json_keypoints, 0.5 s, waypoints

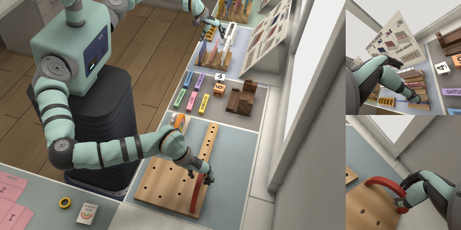R 617 -321 112, 0 0 -100, 100 1 0, 33, tips 12 17 104, 18 62 105, 4 62 105. L 489 319 197, 0 0 -100, -85 -52 0, 81, tips 13 10 103, 18 -89 104, 3 -90 105. Base. Camera 710 -839 1016, -22 62 -75, 95 32 -1
{"right": {"points": [616.8, -320.5, 232.1, 590.3, -320.9, 112.1, 643.1, -320.6, 112.1], "thumb": [12.3, 16.8, 104.2], "index": [18.3, 62.2, 104.9], "middle": [3.7, 62.3, 105.1]}, "left": {"points": [488.8, 319.6, 316.9, 445.9, 293.2, 196.9, 531.8, 345.6, 196.8], "thumb": [12.7, 10.3, 103.3], "index": [17.8, -89.1, 104.2], "middle": [3.4, -89.6, 105.2]}, "base": [0.0, 0.0, 0.000]}

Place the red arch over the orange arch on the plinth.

{"right": {"points": [616.8, -320.0, 232.3, 601.5, -320.3, 112.3, 631.9, -320.1, 112.3], "thumb": [14.8, 32.8, 102.4], "index": [19.4, 53.4, 104.1], "middle": [3.5, 52.9, 103.4]}, "left": {"points": [489.0, 319.8, 316.7, 446.0, 293.3, 196.8, 531.9, 345.7, 196.7]}, "base": [0.1, 0.0, 0.000]}
